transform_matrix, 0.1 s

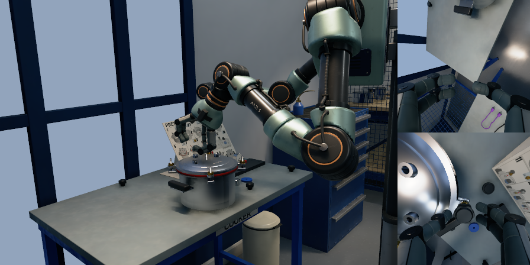R 619 -195 192, 0 0 -100, 63 -77 0, 41, tips 0 -29 146, 12 29 147, -12 29 147. L 438 282 319, 58 0 -81, -81 0 -58, 25, tips 0 22 130, 12 -20 131, -12 -20 130. Base. Camera -56 1112 556, 47 -86 -20, -88 -48 -4
right matrix: 0.773 0.635 -0.002 0.619 0.635 -0.773 -0.004 -0.195 -0.004 0.002 -1.000 0.192; gripper: 0.041; thumb: 0.000 -0.029 0.146; index: 0.012 0.029 0.147; middle: -0.012 0.029 0.147
left matrix: -0.003 -0.814 0.581 0.438 -1.000 0.002 -0.003 0.282 0.001 -0.581 -0.814 0.319; gripper: 0.025; thumb: 0.000 0.022 0.130; index: 0.012 -0.020 0.131; middle: -0.012 -0.020 0.130
base: 0.000 0.000 0.000

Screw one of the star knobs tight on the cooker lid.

right matrix: 0.376 0.926 -0.001 0.618 0.926 -0.376 -0.005 -0.195 -0.005 0.001 -1.000 0.192; thumb: 0.000 -0.029 0.145; middle: -0.012 0.028 0.147
left index: 0.012 -0.021 0.130
